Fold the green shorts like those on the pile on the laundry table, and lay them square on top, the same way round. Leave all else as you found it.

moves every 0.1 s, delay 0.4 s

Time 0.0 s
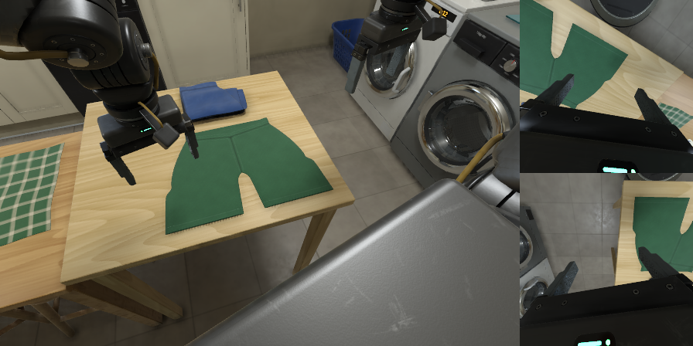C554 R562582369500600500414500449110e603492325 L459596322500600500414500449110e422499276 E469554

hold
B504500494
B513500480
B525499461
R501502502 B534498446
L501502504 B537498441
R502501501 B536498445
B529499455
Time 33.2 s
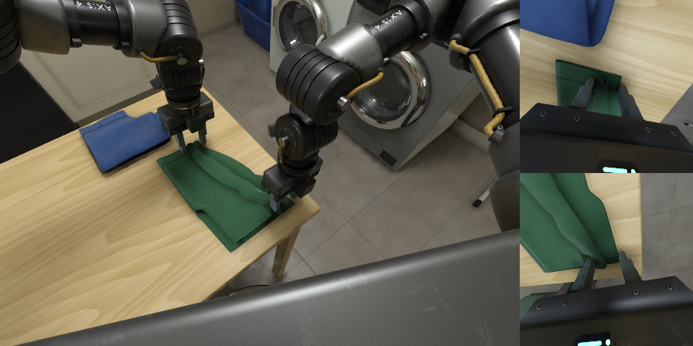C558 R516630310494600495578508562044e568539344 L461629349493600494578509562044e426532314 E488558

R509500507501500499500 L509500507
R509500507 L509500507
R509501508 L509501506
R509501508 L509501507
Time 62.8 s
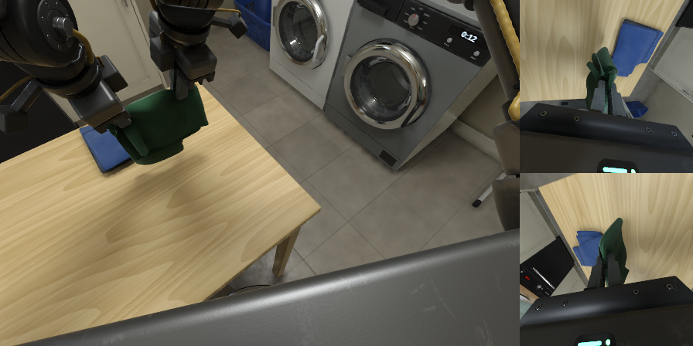C558 R464583345467593515560533427007e548511335 L442583328491593536441466573007e396493286 E488558

R469501519508500506500 L467500521508499506500
R468501520508500507500 L467501522508500507500
R469501521508500507500 L468501522508500507500e489508497
R471501522509500507500e483509497 L470500522509500507500
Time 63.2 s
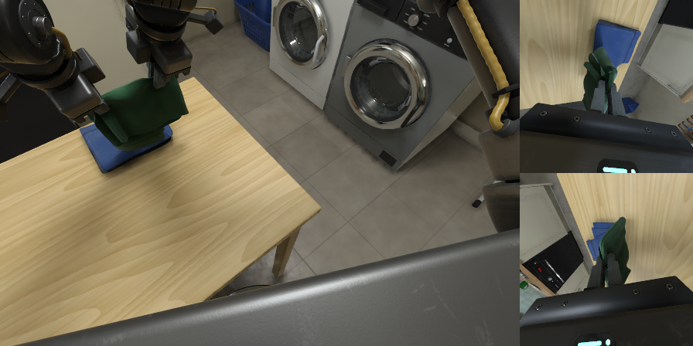C558 R452583353460589524557544430007e540514334 L431582335484588544444455570007e391496284 E488558

R472500523509500507500e485510497 L471500522509500507500
R472501523509500507500e484512497 L472501522509500507500
R473503523508500507500e484515498 L473503522508500507500
R474504524508500507500 L474504522508500506500
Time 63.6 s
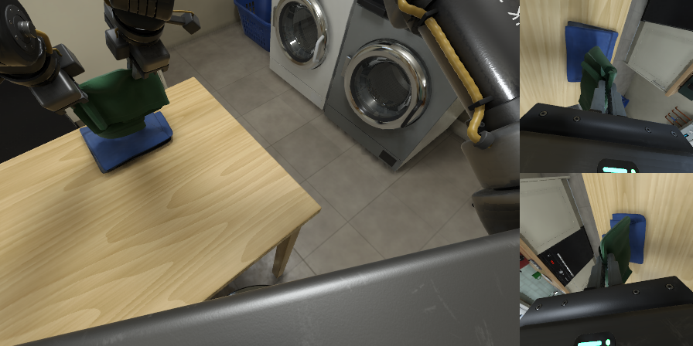C558 R439583360453582532553555436007e532518332 L418582344477582553448444564007e386500283 E488558

R476504523508500507500 L476505521508500506500
R478505522507500506500 L478505520508500506500e488520502
R479506521507500506500 L480506519507500506500
R481508520506501505500 L482508518506500505500
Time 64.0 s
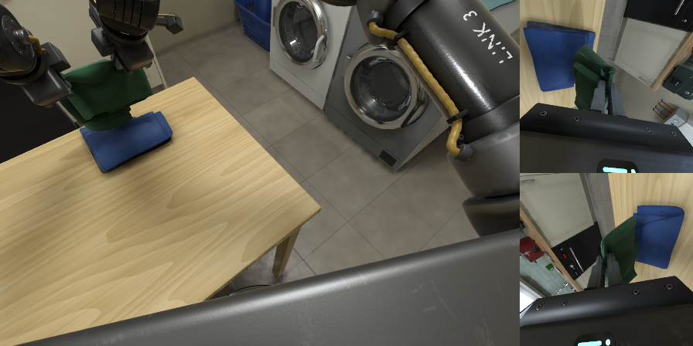C558 R428584370447574541547567442007e526522331 L406583353470573561454433558007e382504283 E488558

R484509517505501504500 L485509517505500504500
R487509515504500503500 L488510515504500503500
R490510512503500503500 L489510512503500502500
R493511509502500502500 L491510509
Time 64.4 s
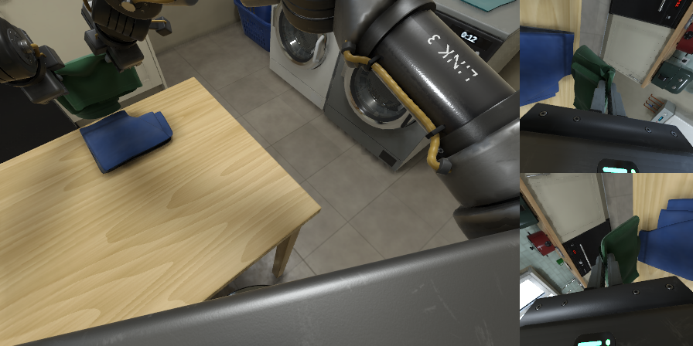C558 R418586379440564548541576450007e518531329 L396586362464564568460423550007e377513284 E488558

R494510507 L494509507502501501500
R497506504 L497506503
hold
hold
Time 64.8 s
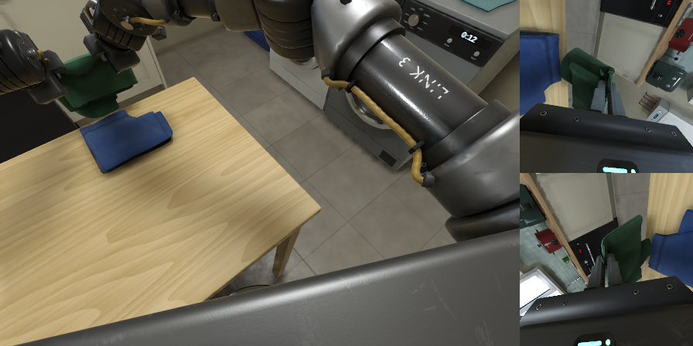C558 R413590385438560551538580453007e514536328 L392589367462559571462420547007e376517285 E488558

R501499500
L500499500
R500501500 L500500500
R501503498 L501502499
